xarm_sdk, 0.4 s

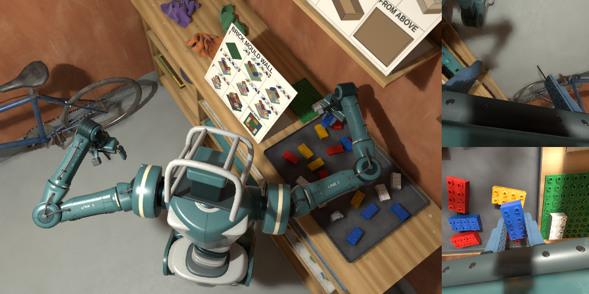R 489 -429 75, 0 1 -100, 65 76 1, 31. L 200 423 117, 0 0 -100, 0 100 0, 110. Base. Camera -269 -72 1320, 42 5 -91, 13 -99 0
right.set_servo_cartesian([489.0, -429.2, 74.6, 179.5, -0.4, 139.3])
right.set_gripper_position(237)
left.set_servo_cartesian([200.3, 423.5, 117.5, 180.0, 0.2, 179.9])
left.set_gripper_position(850)
base.move(0.0, 0.0, 0.0)

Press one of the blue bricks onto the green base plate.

right.set_servo_cartesian([544.7, -365.0, 68.3, 179.4, -0.4, 130.1])
right.set_gripper_position(175)
left.set_servo_cartesian([200.2, 423.6, 117.5, 180.0, 0.2, 180.0])
